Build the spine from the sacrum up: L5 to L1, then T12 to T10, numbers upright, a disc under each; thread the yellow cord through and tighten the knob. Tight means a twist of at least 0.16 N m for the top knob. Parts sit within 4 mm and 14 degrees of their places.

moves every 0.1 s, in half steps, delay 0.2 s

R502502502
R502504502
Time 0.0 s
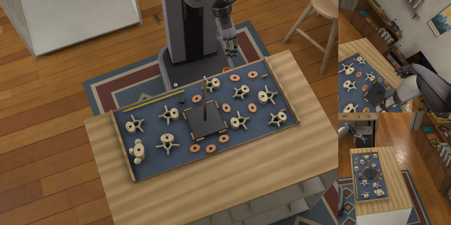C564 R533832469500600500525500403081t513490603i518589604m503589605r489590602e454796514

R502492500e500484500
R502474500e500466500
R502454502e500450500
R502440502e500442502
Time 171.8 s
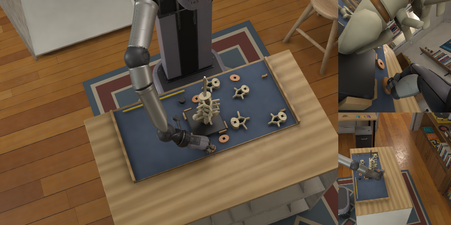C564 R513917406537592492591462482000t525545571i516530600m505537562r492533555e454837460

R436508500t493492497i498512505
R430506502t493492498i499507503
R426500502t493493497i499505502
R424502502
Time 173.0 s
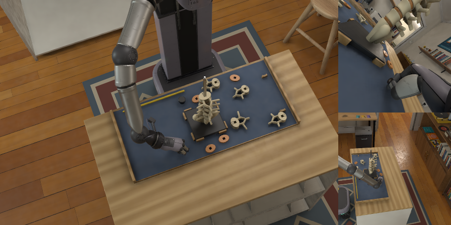C564 R489919406537593492591462482000t525543571i516530601m505537562r492533555e443838464

hold
R502490502502504502500t493496497
R502474502508510504500t493495498
R504460502516524507500e480436499
R506454502528538509500t493494498
R498464500536550509500t493496497
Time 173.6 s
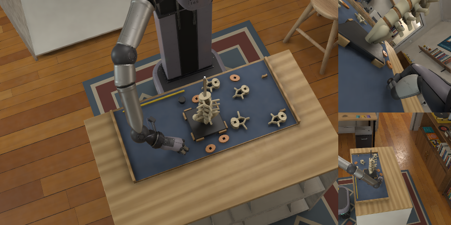C564 R489918406536593493591463480000t525543571i516530601m505537562r492533555e442836464

R486482498544558509500t493495498
R474492493546562505500
R470492491548562502500t493494498
R468484489544560499500t493496497
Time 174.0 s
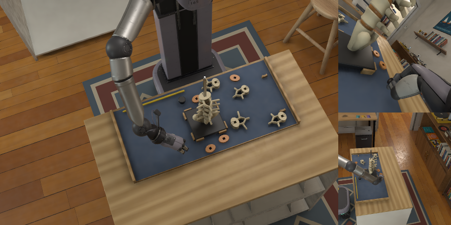C564 R488912406531595501584473453000t525543571i516530601m505537562r492533555e440825464

R470478489542556495500t493495498
R476480491534548495500
R482492497528540493500t493494498
R490504502520528495500t493496497
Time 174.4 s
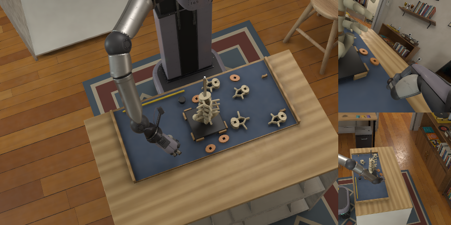C564 R483909405533593515564489424000t525543571i516530601m505537562r492533555e440819464

R496510504514518496500t493495498
R500510504508510498500
Rt493494498
Rt493496497
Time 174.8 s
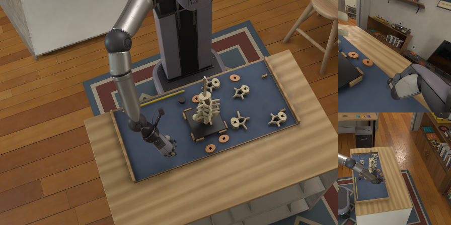C564 R481909404540589520548499412000t525543571i516530601m505537562r492533555e441817464

Rt493495498
hold
Rt493494498
Rt493496497
R510494504496494502500t493495498
R524486507490486504500
R542480511480474505500t493494498
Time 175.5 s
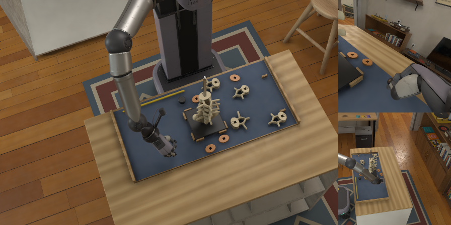C564 R481909405540589521546500411000t525543571i516530600m505537562r492533555e441818464

R558482516470462507500t494496497
R566490516462450507500t493495498
R570502516458442505500
R570510514454440503500t493494498
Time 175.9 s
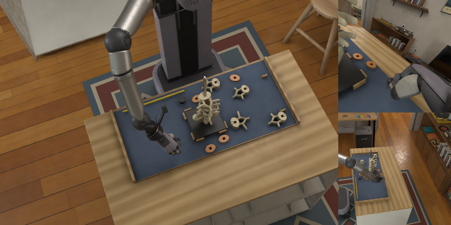C564 R486907406536592518556494417000t525543571i516530600m505537562r492533555e441816464

R572512512454438499500t493496497
R568504510454440495500t493495498e518530491
R564494508458444493500e518526491
R558492508464454491500t493494498e518522491
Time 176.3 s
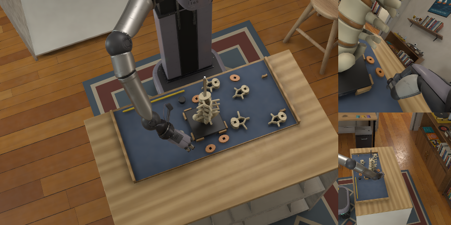C564 R497908407530595506579478443000t525543571i516530600m505537562r492533555e441821464

R552498506472462491500t493496497
R538506505480472491500t493495498
R526512503488482494500t494497496
R514512502494490496500t493495498
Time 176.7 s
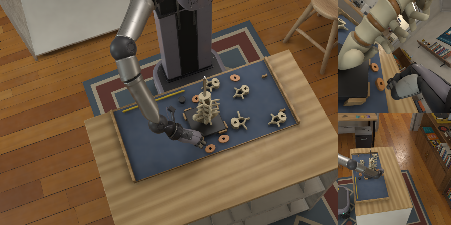C564 R506907408534594495590466473000t525543571i516530600m505537562r492533555e444825462

Rt493494498
R504504502498498500500t493496497
Rt493495497
R502500502t494497497
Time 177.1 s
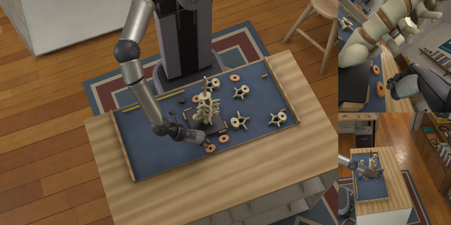C564 R510908408537593493591462482000t525543571i516530600m505537562r492533555e447828461

Rt493494498
Rt493495498
R504512498
R512528494
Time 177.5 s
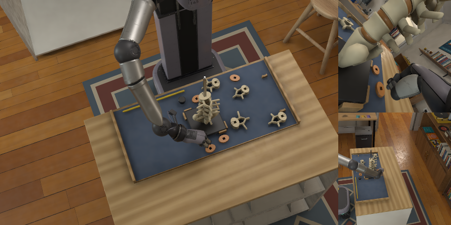C564 R510908408537593493591462483000t525543571i516530600m505537562r492533555e447828461

R518540493t493497497
R520546495500502502500t493494498
R516544497t493495497
R510536500t493494498
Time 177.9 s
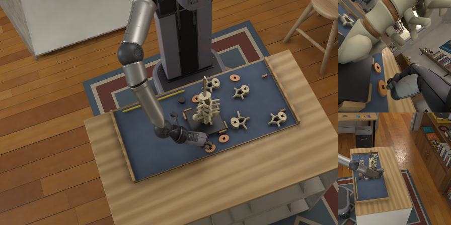C564 R511912407537593493591462483000t525543571i516530600m505537562r492533555e449831461

R504528502t493495497
R502518502t493497497
R498512502t493495498
R494512502t493495497i498509504
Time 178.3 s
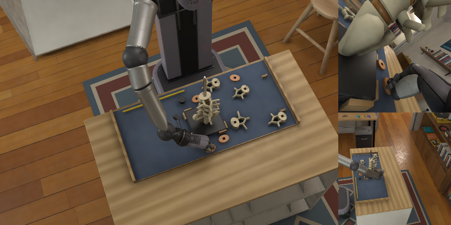C564 R513917407537593492591463482000t525543571i516530600m505537562r492533555e452836461

R486512500t494497497i498510504
R474512499t493495498i498511504
R458512497i497512505
R446512496i497513505
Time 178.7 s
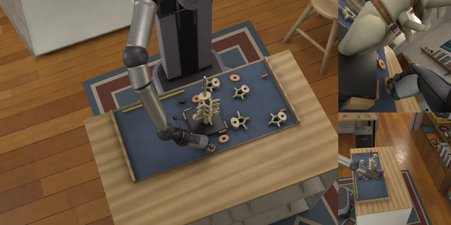C564 R512917407537593492591462482000t525543571i516531601m505537562r492533555e452837461

R438512494t494497497
R432510496t493495497i498508504
R426500498t493494498i499507503
R422500499t493494497i499507503
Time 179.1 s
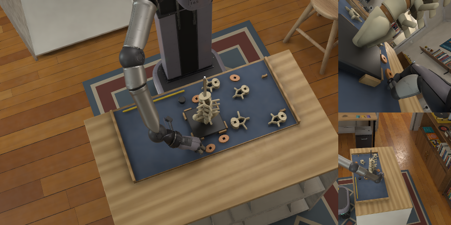C564 R503919406536593492591463482000t525544571i516531601m505537562r492533555e449837462

R426502500t493493498i499507503
R440502500t493494497i499507503
R460502501t493494498
Rt493494497i498509504
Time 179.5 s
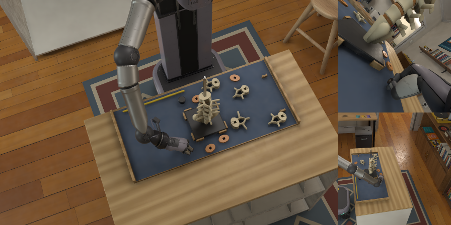C564 R492919405536593492591463482000t525544571i517528599m505537562r492533555e445838463

Rt493494498
Rt493494497
Rt493494498i498509505
Rt493494497
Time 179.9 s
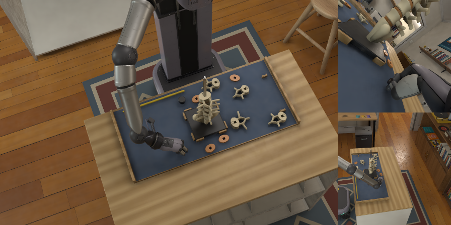C564 R488919405536593492591463482000t525544571i517526598m505537562r492533555e443838464

R502500502t493494498
R502490502502502500500t493494497i498508504
R502472502506508502500t493494498
R502460502516520507500t493495497
R500454500526532509500t494497497
R494456500536544511500t493495497
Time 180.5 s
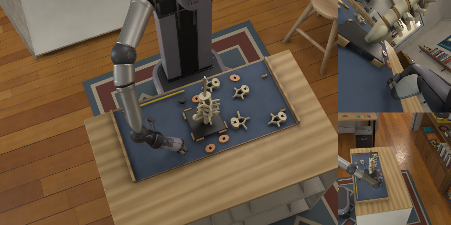C564 R488917405536593493591464479000t525543571i516530600m505537562r492533555e442837464

R484462495542552509500t494497497
R474470493546556507500t493495497
R468476491548558504500t493495498
R466482489546554501500t493495497
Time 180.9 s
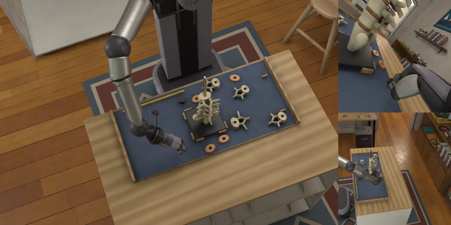C564 R486910405530595504584475452000t525543571i516530600m505537562r492533555e439826464

R466488491542552497500t494497497
R474498493536544497500t493495497
R486510500528536495500t493495498
R496514502520526497500t493495497
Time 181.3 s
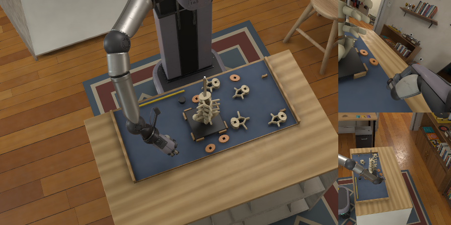C564 R481907404533593518566491425000t525543571i516530600m505537562r492533555e439820464

R502514506514516498500t494497497
R504510504508510498500t493495497
R502506504t493495498
Rt493495497
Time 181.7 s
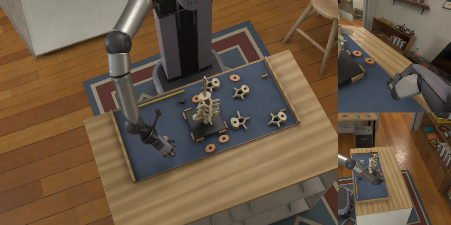C564 R480909404538590524554499416000t525543571i516530601m505537562r492533555e440819464

Rt494497497
Rt493495497
Rt493495498
Rt493495497
R510494504496494502500t493495498
R524486507490488504500t494497496e502480502
R542482513480476505500t493495498e504478500
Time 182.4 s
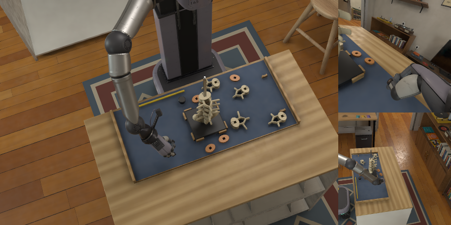C564 R480909405539589524553500415000t525543571i516530600m505537562r492533555e440819464

R557484520472464505500t493495497
R569490520462454505500t494497497
R573500520458448503500t493495497
R574506516454446501500t493495498
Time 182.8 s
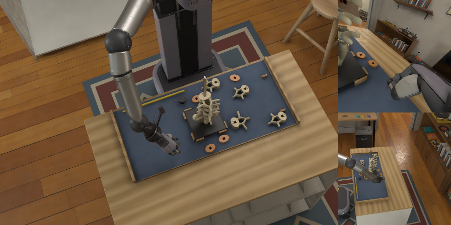C564 R485907406534592520562494422000t525543571i516530600m505537562r492533555e441817464

R574510512454444497500t494497496
R572506510454446493500t493495498
R568496508458450491500t493495497
R560494504464458491500t494497497
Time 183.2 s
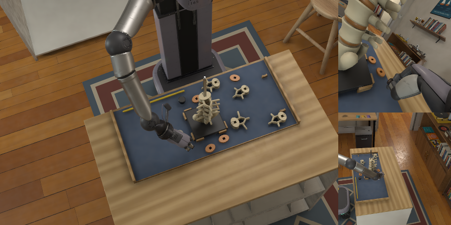C564 R496907408530595507581479446000t525543571i516530600m505537562r492533555e441821464

R550498504472466491500t493495497
R538506501480474493500t493495498
R526510501488484494500t494497496
R514510498492490496500t493495498
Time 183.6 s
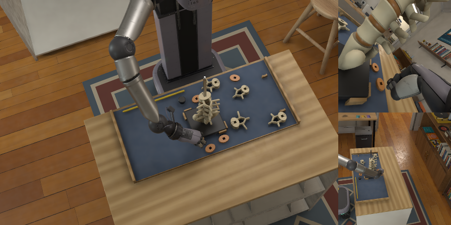C564 R506907408534594495590466474000t525543571i516530600m505537562r492533555e443826463

R506508500496496498500t493495497
Rt494497497
Rt493495497
Rt493495498
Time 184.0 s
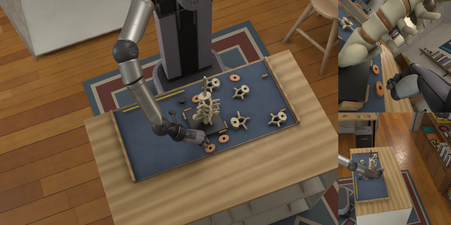C564 R509908408537593492591462483000t525543571i516530600m505537562r492533555e445829462

Rt494497496
Rt493495498
R508512500t493495497
R516528501502500500500t494497497
R522542499t493495497
R522548497t493495498
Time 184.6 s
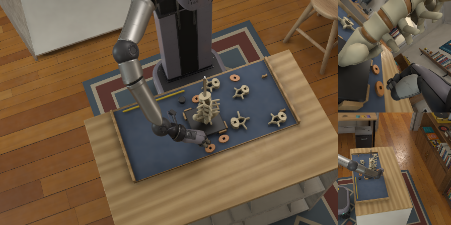C564 R509908408537593492591462483000t525543571i516530600m505537562r492533555e445829462

R516544497t494497496
R508538498t493495498
R504526500t493495497
R502518502t494497497
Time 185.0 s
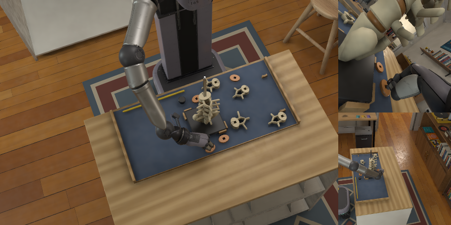C564 R512915407537593493591463482000t525543571i516530600m505537562r492533555e450835461

R498512502t493495497i499508503
R492510500t493495498i498509504
R484510499t494497496i498510504
R472510499t493495498i498512505
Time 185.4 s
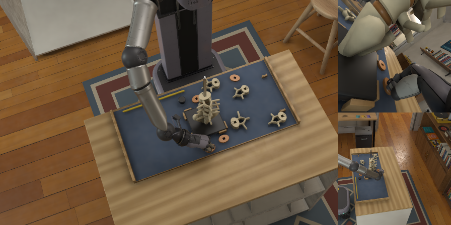C564 R513917407537593493591462483000t525543571i516530600m505537562r492533555e452838461

R458508499t494495497i498512505
R444508498t494497497i498513505
R436506498t494495497i498512505
R430502502t493494498i499508503
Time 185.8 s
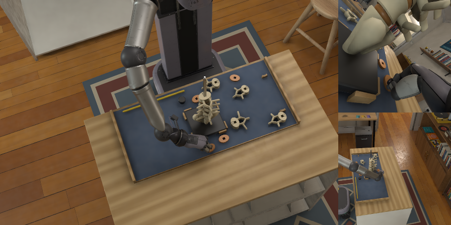C564 R509918407537593493591462483000t525543571i516531601m505537562r492533555e450838461

R426498502t493494497i499506503
R426498502t493494498i499507503
R432502500t494494497
R446504500t493494498
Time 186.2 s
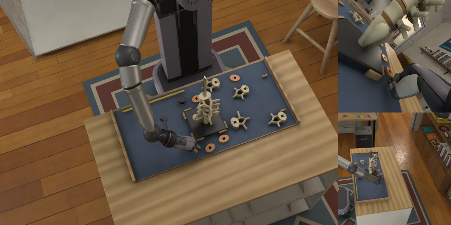C564 R499918407537593493591462482000t525543572i517528599m505537562r492533555e445838463

R464504499t494494497
Rt493494498
Rt494495496
Rt493494498
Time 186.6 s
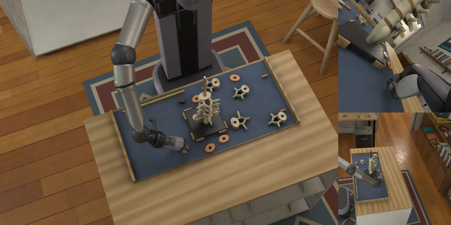C564 R489918406537593493591462482000t525543572i517528599m505537562r492533555e442838464

R500500502t494495496
Rt493494498
Rt494495496
Rt493494498
R502492500504506502500t494495496
R500478500508514504500t493494498
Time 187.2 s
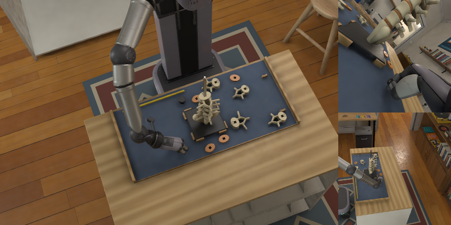C564 R488918406537593493591463482000t525543572i517527599m505537562r492533555e441838465

R498466498518526507500t494495496
R492462496526538509500t493494498
R486464496536550509500t494495496
R478470493542558509500t493494498
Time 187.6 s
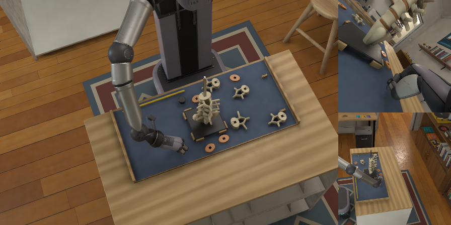C564 R488916406535594495590465475000t525543572i517527599m505537562r492533555e439834465

R472474493546562505500t494495496e496438502
R468478493546564503500t493494498
R468482495544562499500t494495496
R470486495540558497500t493494498
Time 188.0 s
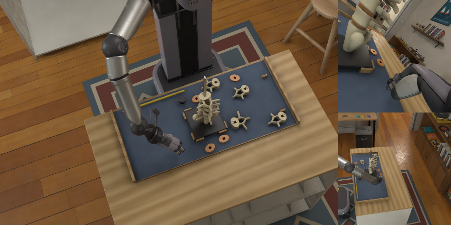C564 R485910405530595505580478444000t525543572i517527599m505537562r492533555e436825465

R478496497534548495500t494495496
R490508500528540495500t493494498
R500514504520528495500t494495496
R504514504514520496500t493494498
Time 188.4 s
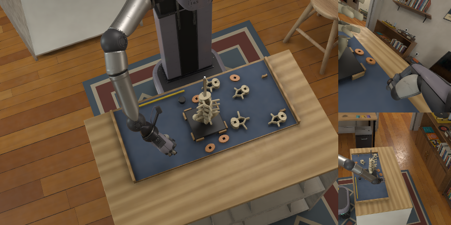C564 R480908405535592517557493418000t525543572i517527599m505537562r492533555e437818466

R504510504t494495496
Rt493494498
Rt494495496
Rt493494498
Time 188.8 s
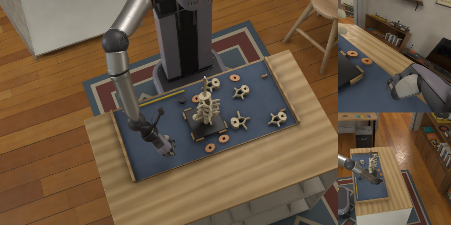C564 R480909405540590521546500411000t525543572i517527599m505537562r492533555e438818465

Rt494495496
Rt493494498
Rt494495496
R510494504496494500500t493494498
R520484507490486502500t494495496
R538480511480474505500t493494498
R556484514472460507500t494495496
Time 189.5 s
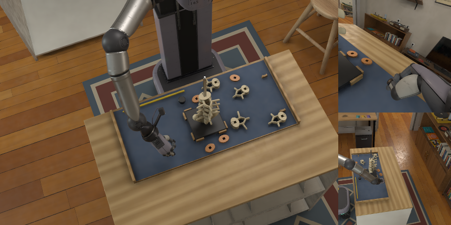C564 R480910405540589521546500411000t525543572i517527599m505537562r492533555e438818465

R568490516464448507500t493494498
R574498514458442505500t494495496
R574504514454438503500t493494498
R572508510452436498500t494495496i498509504
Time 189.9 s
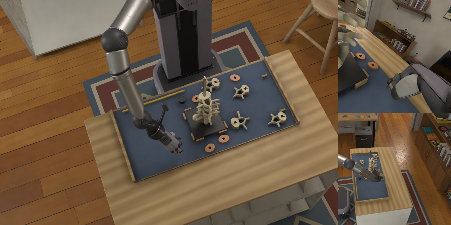C564 R487907407534593515561491422000t525543572i517527599m505537562r492533555e438818465

R566504508454438495500t493494498
R562494506458444491500t494495496i498509504
R554492506466452491500i498509505
R548496506472462491500t493494497i498510505
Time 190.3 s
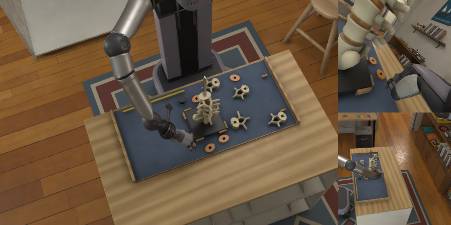C564 R498908408530595502584475452000t525543572i517526598m505537562r492533555e439823464

R536504505480472493500t494497495
R526510505486482494500t494497497i499508503
R516510503t493496496i498508504
Rt493497497
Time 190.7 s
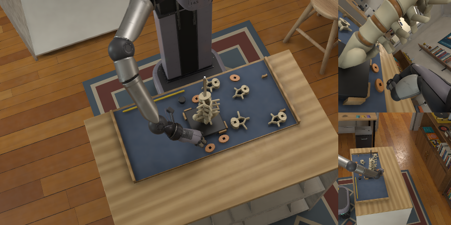C564 R506907408535593494591464477000t525542572i516530600m505537562r492533555e442828463

Rt493496496
Rt494497497i498509504
Rt493495496i498509504
Rt494497497
